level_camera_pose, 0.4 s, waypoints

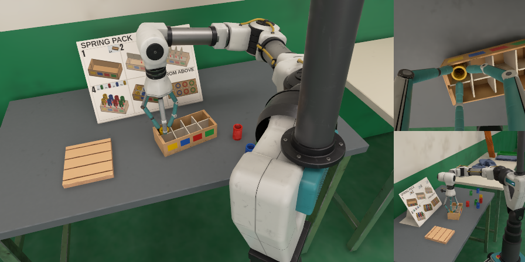R -133 647 745, 0 100 0, 95 0 -30, 30, tips 0 -21 199, 19 11 199, -19 11 199. Base. Camera 713, -2 67 74, 100 3 0
R467662436500600500595500470030t500500500i500500500m500500500 B500500500

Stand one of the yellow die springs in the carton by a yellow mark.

R466657436500600500595500470034t500496500i502501500m497501500
